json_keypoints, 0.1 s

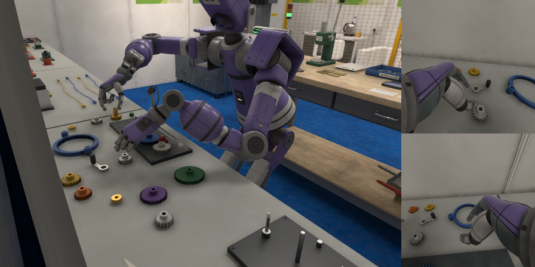R 539 -183 133, 19 53 -83, 94 -35 0, 23, tips 15 20 124, 15 73 125, 7 43 74, -10 40 66. L 593 61 85, 21 -54 -81, -93 -37 0, 23, tips 15 -20 124, 15 -73 125, 6 -43 74, -10 -40 66. Camera 898 915 539, -53 -74 -42, -82 58 1
{"right": {"points": [515.9, -246.9, 231.9, 519.2, -176.1, 132.8, 559.3, -190.8, 132.8], "thumb": [15.2, 20.4, 124.3], "index": [15.1, 73.2, 125.1], "middle": [6.6, 43.0, 73.7], "ring": [-9.8, 40.2, 66.0]}, "left": {"points": [567.1, 126.0, 182.6, 573.0, 53.4, 84.8, 612.6, 69.1, 84.8], "thumb": [15.2, -20.4, 124.3], "index": [15.3, -72.8, 125.4], "middle": [6.5, -43.4, 74.3], "ring": [-10.1, -40.0, 66.1]}}

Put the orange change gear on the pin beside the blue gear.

{"right": {"points": [516.0, -246.9, 231.7, 519.2, -176.0, 132.6, 559.5, -190.8, 132.6], "thumb": [15.3, 20.4, 124.3], "index": [15.2, 73.5, 125.1], "middle": [6.5, 42.8, 73.2], "ring": [-9.8, 40.2, 65.3]}, "left": {"points": [608.3, 159.8, 182.6, 616.4, 87.4, 84.9, 655.4, 104.2, 84.9], "thumb": [15.3, -20.7, 124.4], "index": [15.3, -72.6, 125.4], "middle": [6.4, -43.5, 74.5], "ring": [-10.1, -40.0, 65.4]}}
